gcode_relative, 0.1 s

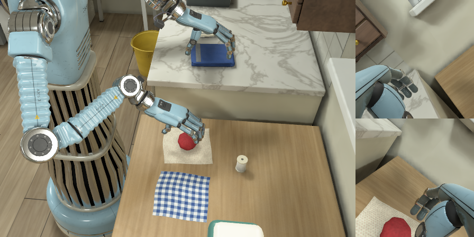R 451 -206 71, 0 0 -100, 100 -8 0, 90, tips 16 35 127, 25 142 128, 6 142 127, -11 143 122, -27 145 106. L 523 -16 256, 0 0 -100, -100 0 0, 108, tips 16 -23 126, 25 -155 127, 6 -155 127, -11 -156 122, -28 -156 103. Camera 523 -1008 939, -7 70 -71, 100 10 0

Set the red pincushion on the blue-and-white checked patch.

T1 G91 G1 X2.2 Y1.2 Z-1.1 A0.0 B0.0 C0.0 S90.0
